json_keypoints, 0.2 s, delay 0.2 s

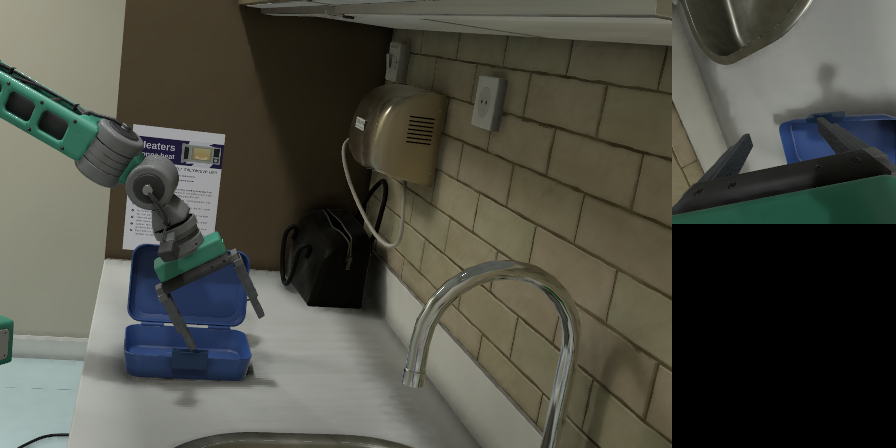R 544 305 101, 37 36 -86, -60 -61 -51, 109. Camera 1334 -703 575, -50 84 -22, 83 54 14
{"arm": {"points": [499.9, 262.2, 204.2, 582.9, 344.8, 134.3, 504.7, 265.9, 68.0]}}

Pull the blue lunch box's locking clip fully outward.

{"arm": {"points": [509.7, 252.3, 198.8, 592.9, 335.4, 129.6, 514.4, 256.5, 62.4]}}
